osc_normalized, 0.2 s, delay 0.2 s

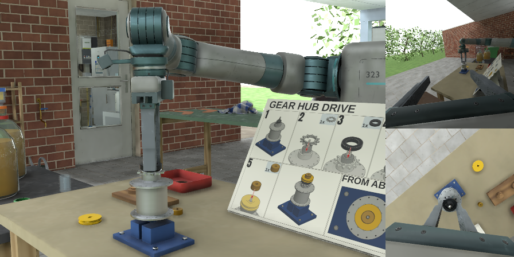R 717 -350 162, 0 0 -100, -88 -48 0, 42. L 652 356 302, 35 -93 -10, -93 -35 4, 128. Base. Camera 1398 175 333, -84 -53 -12, -53 85 -1

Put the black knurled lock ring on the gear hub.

[-0.003, 0.003, 0.005, 0.009, 0.000, -0.658, 0.51, 0.000, 0.000, 0.000, 0.000, 0.000, 0.000, -1.00, 0.000, 0.000, 0.000]
